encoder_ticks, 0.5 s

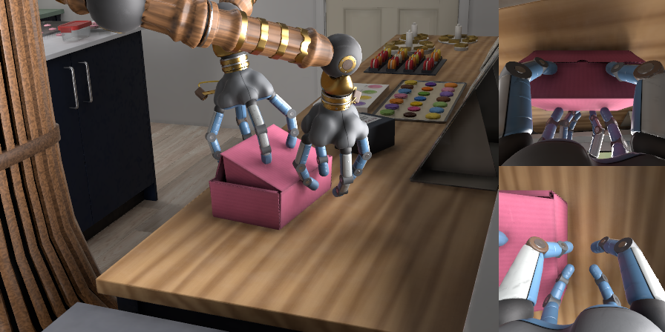R joints 13 76 -102 54 100 -70 89, 791 -1 872, -14 22 -97, 62 -74 -25, 54, tips 0 -37 179, 37 0 178, 0 36 178, -37 0 179. L joints 26 86 -114 110 62 -67 41, 622 11 916, 23 -3 -97, -59 79 -16, 127, tips 0 72 179, 73 -1 178, 1 -74 179, -74 0 179. Torso joints 422. Base. Camera 1202 -1338 1411, -38 86 -34, 92 39 -5
2199,2909,889,2665,3187,1255,3056,54,0,-37,179,37,0,178,0,36,178,-37,0,179,2339,3029,746,3305,2758,1284,2516,127,0,72,179,73,-1,178,1,-74,179,-74,0,179,422,0,0,2048

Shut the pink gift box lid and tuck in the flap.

2199,2906,887,2665,3186,1259,3060,54,0,-36,179,37,0,179,0,37,179,-41,-4,179,2332,3024,751,3271,2817,1285,2468,124,0,73,179,72,-2,178,1,-71,179,-73,1,179,425,0,0,2048
